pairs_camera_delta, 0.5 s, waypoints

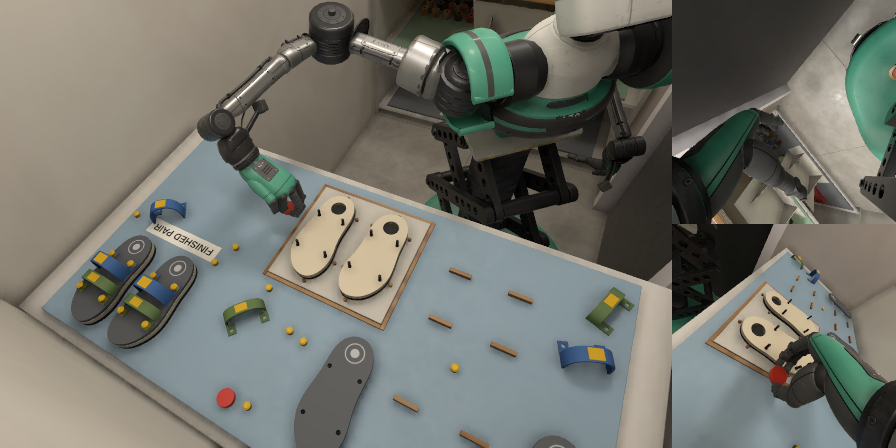R -103 -39 868, 9 57 81, 86 37 -36, 23, tips 15 26 124, 24 65 126, 6 64 125, -10 42 56, -22 42 51. L 761 -184 1254, -30 -21 93, -87 -33 -36, 96, tips 15 12 123, 21 -106 124, 4 -106 125, -13 -107 122, -28 -104 102. Base. Camera 1596, -10 -57 -81

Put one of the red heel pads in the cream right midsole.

R: position x=+82 y=-14 z=-1 rotation rx=-1.8 ry=-10.8 rz=-16.1 grip=-15 thumb thumb_x=+1 thumb_y=+11 thumb_z=-3 index index_x=-2 index_y=-9 index_z=-3 middle middle_x=+0 middle_y=-4 middle_z=-1 ring ring_x=+0 ring_y=+0 ring_z=+0 little little_x=+0 little_y=+0 little_z=+0 | L: position x=+0 y=+0 z=+0 | base forward=+0 left=+0 turn_left=+0.0
